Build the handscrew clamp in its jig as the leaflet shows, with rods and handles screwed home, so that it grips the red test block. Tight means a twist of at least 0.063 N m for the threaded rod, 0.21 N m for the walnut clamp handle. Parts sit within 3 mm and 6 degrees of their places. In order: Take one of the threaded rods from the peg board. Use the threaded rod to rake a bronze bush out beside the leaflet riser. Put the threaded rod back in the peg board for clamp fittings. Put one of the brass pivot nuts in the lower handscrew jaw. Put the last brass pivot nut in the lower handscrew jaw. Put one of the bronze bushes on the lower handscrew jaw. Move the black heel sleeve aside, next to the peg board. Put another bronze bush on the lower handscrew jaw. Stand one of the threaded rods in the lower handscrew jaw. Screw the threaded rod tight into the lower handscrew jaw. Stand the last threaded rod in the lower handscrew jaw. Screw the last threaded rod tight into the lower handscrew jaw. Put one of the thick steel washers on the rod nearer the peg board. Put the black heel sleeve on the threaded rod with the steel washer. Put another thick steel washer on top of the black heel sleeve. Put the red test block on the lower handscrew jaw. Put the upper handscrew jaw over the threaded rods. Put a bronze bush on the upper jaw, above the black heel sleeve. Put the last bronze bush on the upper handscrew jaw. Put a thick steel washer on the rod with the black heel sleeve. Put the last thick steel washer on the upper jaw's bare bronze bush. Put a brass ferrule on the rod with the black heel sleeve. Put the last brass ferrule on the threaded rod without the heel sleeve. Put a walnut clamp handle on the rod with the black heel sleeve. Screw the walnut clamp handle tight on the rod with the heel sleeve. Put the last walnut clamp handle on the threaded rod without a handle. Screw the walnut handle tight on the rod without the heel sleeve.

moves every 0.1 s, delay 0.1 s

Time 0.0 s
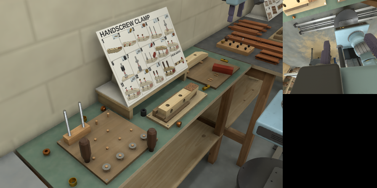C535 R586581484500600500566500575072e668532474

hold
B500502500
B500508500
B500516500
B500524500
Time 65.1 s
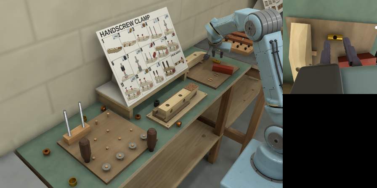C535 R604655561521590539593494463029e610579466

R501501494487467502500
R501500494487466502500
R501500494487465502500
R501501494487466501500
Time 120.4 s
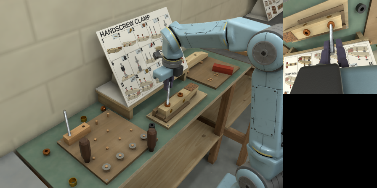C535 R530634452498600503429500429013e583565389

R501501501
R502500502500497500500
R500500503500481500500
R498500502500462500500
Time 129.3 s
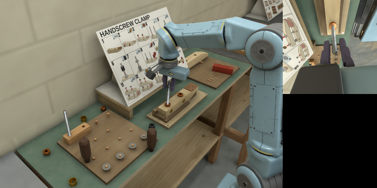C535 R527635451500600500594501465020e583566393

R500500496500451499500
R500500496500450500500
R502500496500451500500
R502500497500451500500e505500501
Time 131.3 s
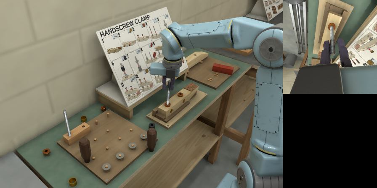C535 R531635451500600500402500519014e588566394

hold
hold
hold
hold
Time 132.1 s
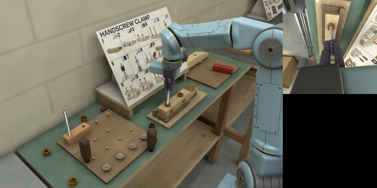C535 R531635451500600500417500555008e587566393

R499500498500548500500
R499500498500548500500
R498500498500547500500
R498500498499548499500
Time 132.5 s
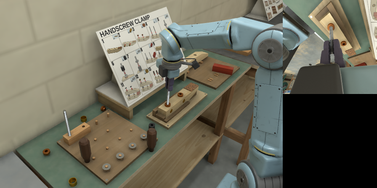C535 R530635450499600501466499594008e586565392

R498500499499549499500
R498500499500548500500
R498500499500547500500
R497500499499548499500
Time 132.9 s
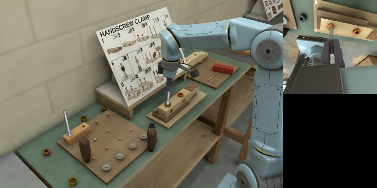C535 R530635450500600501547500588008e585566392

R497500500499549499500
R498500500499549500500
R498500500500548500500
R498500500499547500500
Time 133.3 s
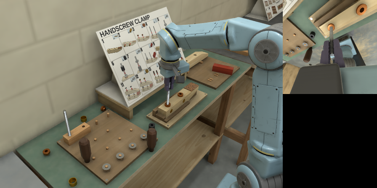C535 R529635451500600501594500534008e584566392

R498500500499549500500
R498500501499549500500
R498500501499549500500
R499500501499550501500
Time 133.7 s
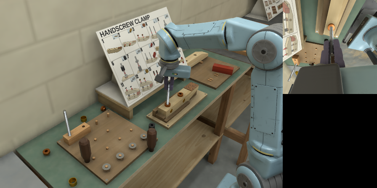C535 R529635451501600501595499469008e583566392

R500500501500550501500
R500500501500550501500
R500500501500550501500
R500500500500549501500
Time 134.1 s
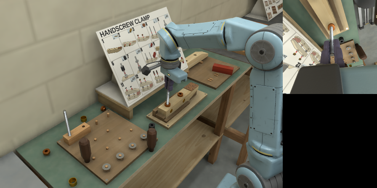C535 R529635452501600500547500412008e582566392

R500500500500550501500
R500500500500551501500
R501500500500551501500
R501500499500550501500
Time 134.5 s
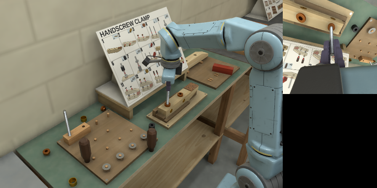C535 R530635452501600500473500404008e582566391

R501499499500545500500
R500499499500524500500
R499499500500507501500
hold
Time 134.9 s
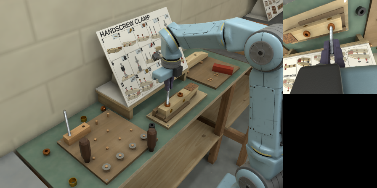C535 R530635452501600500430500429008e582566391

R499499500
R499499500500499501514
R499499500500499501505
hold
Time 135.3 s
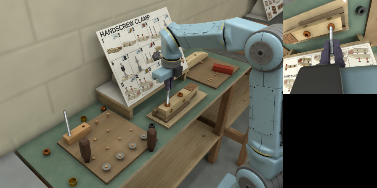C535 R530635452500600500429500429013e582566391

hold
R500500500500500500507
R501500501
R502500502500493500500
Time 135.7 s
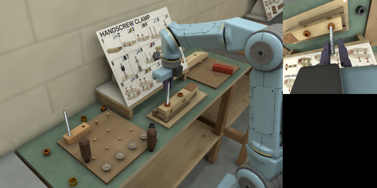C535 R530635452500600500429500429020e582566391

R500500503500474500500e503500505
R497500502500457501500
R497500502500450501500
R496500500500450500500
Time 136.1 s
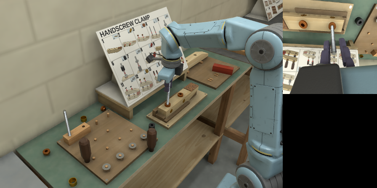C535 R530635453500600500468500405020e583566392

R496500500500450500500
R496500499500450500500
R496500498500449500500
R497500497500450500500
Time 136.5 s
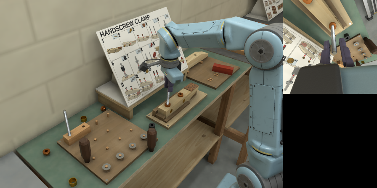C535 R528635453500600500543500410020e582566393

R498500497500450500500
R498500496500449500500
R498500496500451500500
R500500496500451500500
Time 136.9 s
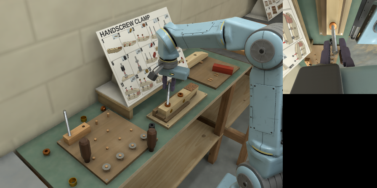C535 R527635451500600500594500465020e583566393

R501500496500450500500
R501500496500450500500
R502500497500450500500e505500501
R502500497500451500500
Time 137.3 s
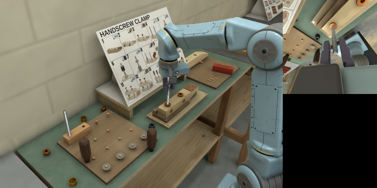C535 R528635450500600500592500539020e584566392

R503500497500453500500
R503500497500452500500
R504500499500451500500
R504500500500452500500
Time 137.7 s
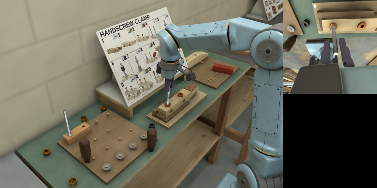C535 R529635449500600500542500591020e585566392

R504500500500452500500
R504500500500452500500
R503500501500451500500
R503500502500451501500
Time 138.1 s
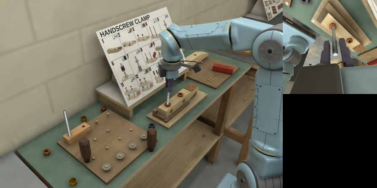C535 R531635449501600500471500596020e586565391

R503500503499451501500
R503500503500452500500
R502500504500452500500e504501506
R500500503500455500497
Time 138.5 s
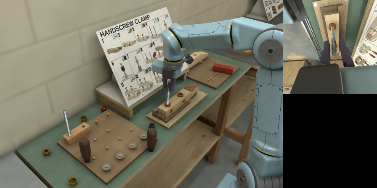C535 R532635450500600500414500550020e587565392

R499500504500473500500
R496500501500490500480
hold
R499500500
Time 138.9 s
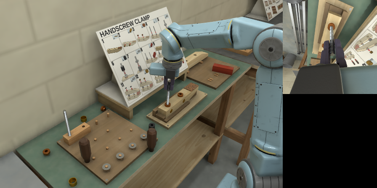C535 R531635451500600500402500518009e588566394

hold
R499500500500504500500
R499500499500521500500
R500500498500539500500
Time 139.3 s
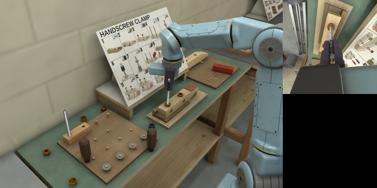C535 R531635451500600500403500525008e588566394

R499500498500547500500
R499500498500548500500
R499500498500548500500
R498500498500548500500
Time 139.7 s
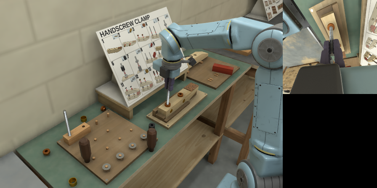C535 R531635450500600500443500582008e587566393

R498500498499548500500
R498500498500549500500
R498500498500548500500
R497500499499547499500
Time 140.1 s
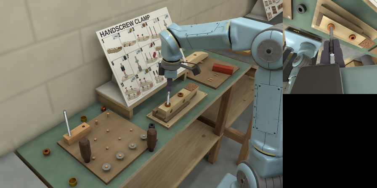C535 R530635450500600501513499599008e586565392

R497500499499548499500
R497500499499548500500
R498500499500548500500
R498500500499549500500
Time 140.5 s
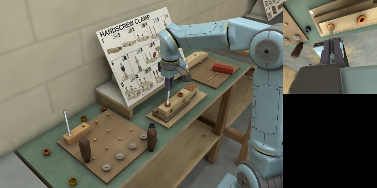C535 R529635450500600501576500565008e585566392

R498500500499548500500
R498500501499548500500
R498500501499548500500
R498500501499549500500
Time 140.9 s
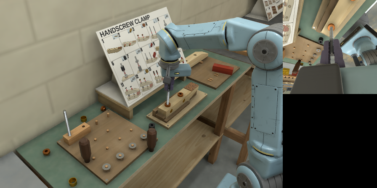C535 R529635451501600501599500489008e583566392

R499500501500550501500
R499500501500550501500
R499500501499550501500
R500500501499550501500
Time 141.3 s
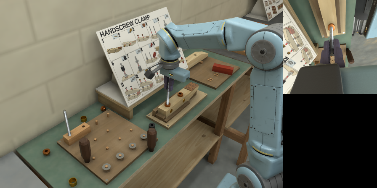C535 R529635452501600500564500423008e582566392

R500500500500551501500
R500500500500550501500
R501500500500550501500
R501500500500550501500
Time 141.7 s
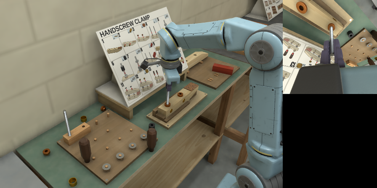C535 R530635452501600500501500400008e582566392

R501500499500550500500
R501500499500550500500
R500500499500535501500
R500500499500514501500
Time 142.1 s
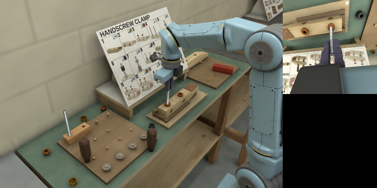C535 R530635452501600500431500427008e582566391

hold
hold
R499500500500499500514
R499500500500499500505
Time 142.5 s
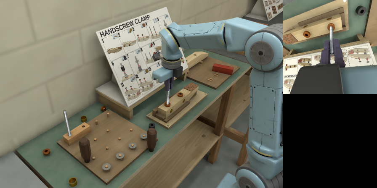C535 R530635452500600500429500429008e582566390

hold
hold
hold
hold
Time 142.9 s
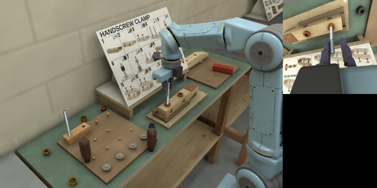C535 R530635452501600500429500429021e582566391

hold
hold
R499500500500500500507
R500500501
R502500502500499501500
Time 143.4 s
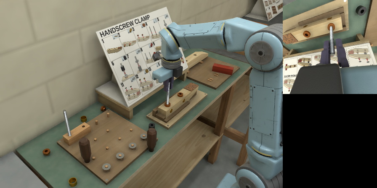C535 R530635452501600500429500430020e582566391

R501500503500484501500e504500504
R499500502500464500500
R497500502500453500500
R495500500500449500500
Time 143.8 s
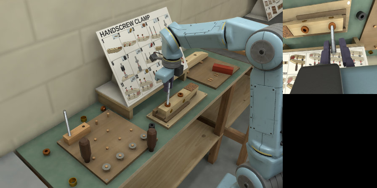C535 R531635453500600500450500414020e583566392

R496500501500450500500
R496500500500450500500
R496500498500450500500
R497500497500451500500
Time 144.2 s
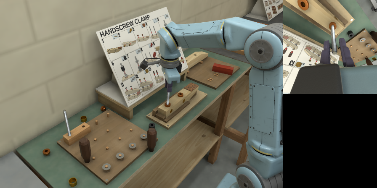C535 R529635453500600500534500406020e582566393

R498500497500451500500
R498500497500450500500
R498500496500449500500
R499500496500449500500
